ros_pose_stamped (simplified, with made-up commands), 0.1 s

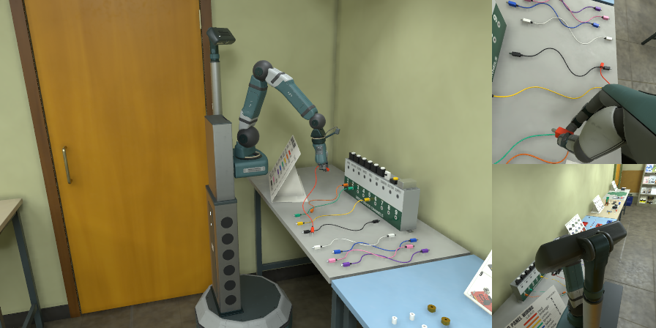R 375 -246 218, 42 43 -80, -45 -67 -59, 0, tips 20 37 123, 16 56 124, 7 45 63. Base. Camera -444 -1901 812, 24 93 -30, 97 -26 -3
pose: {position: {x: 0.3752, y: -0.2461, z: 0.2180}, orientation: {x: -0.902, y: 0.293, z: -0.143, w: 0.282}}
gripper: {position: 0.0000}
thumb: {thumb_x: 0.0197, thumb_y: 0.0368, thumb_z: 0.1229}
index: {index_x: 0.0162, index_y: 0.0565, index_z: 0.1238}
middle: {middle_x: 0.0067, middle_y: 0.0448, middle_z: 0.0626}
base: {forward: 0.0000, left: 0.0000, turn_left: 0.000}

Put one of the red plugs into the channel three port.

pose: {position: {x: 0.4063, y: -0.2270, z: 0.1782}, orientation: {x: -0.909, y: 0.257, z: -0.192, w: 0.265}}
thumb: {thumb_x: 0.0197, thumb_y: 0.0708, thumb_z: 0.1049}
index: {index_x: 0.0233, index_y: 0.0241, index_z: 0.1047}
middle: {middle_x: 0.0067, middle_y: 0.0448, middle_z: 0.0627}
base: {forward: 0.0001, left: 0.0000, turn_left: 0.000}
